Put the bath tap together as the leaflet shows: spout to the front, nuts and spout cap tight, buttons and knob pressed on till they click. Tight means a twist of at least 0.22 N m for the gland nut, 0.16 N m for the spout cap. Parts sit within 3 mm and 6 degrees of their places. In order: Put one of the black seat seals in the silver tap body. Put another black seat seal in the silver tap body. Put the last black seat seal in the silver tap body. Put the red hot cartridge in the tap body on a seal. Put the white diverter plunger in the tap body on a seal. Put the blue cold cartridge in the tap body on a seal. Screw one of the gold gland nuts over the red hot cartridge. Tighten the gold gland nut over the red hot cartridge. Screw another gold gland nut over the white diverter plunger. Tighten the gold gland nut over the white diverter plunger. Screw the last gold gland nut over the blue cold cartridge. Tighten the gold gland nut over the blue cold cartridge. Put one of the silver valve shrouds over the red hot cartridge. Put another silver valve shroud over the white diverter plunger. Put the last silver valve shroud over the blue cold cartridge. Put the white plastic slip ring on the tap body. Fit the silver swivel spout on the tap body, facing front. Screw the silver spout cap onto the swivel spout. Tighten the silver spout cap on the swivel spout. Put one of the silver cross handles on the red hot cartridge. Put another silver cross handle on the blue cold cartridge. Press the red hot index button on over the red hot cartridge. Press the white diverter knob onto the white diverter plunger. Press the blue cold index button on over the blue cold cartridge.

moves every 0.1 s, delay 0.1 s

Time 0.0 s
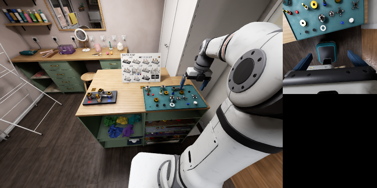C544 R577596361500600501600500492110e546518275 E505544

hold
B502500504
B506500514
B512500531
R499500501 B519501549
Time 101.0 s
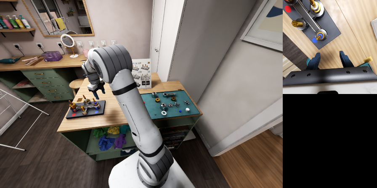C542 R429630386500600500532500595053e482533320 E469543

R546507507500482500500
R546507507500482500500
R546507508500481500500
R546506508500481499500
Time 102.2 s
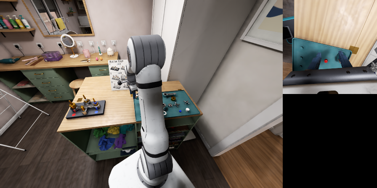C542 R489639396499600500450500587053e507527322 E469543

R546507508500482500500
R545507508500481500500
R546507508500481500500
R546507508500481499500
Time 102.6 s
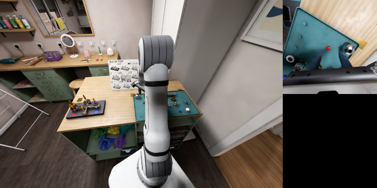C542 R509642399499600500428499569053e514529325 E469543

R545507508500481499500
R544507507500482500500
R542507507500483500500
R537506506501485500500
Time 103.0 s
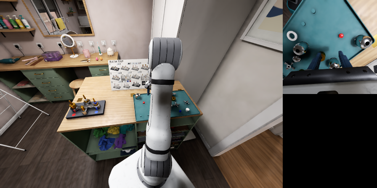C542 R529646403499600499412500547053e521531329 E469543

R529507505501488500500
R522507504500491500500
R513508502500495499500
R504508501
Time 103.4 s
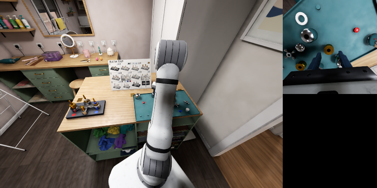C542 R538648404499600500406499535053e525533331 E469543

R500505499
R500501500500500500500
hold
hold
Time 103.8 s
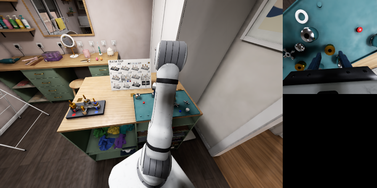C542 R539650404500600500406500534053e526534333 E469543

R500508500
R500517500
R500522500
R500522499
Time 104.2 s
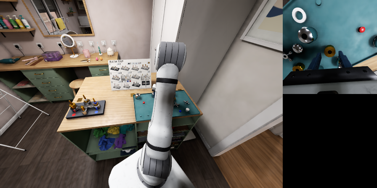C542 R539656404500600500406500534053e526536336 E469543

R500519499
R500513500
R500507500
hold
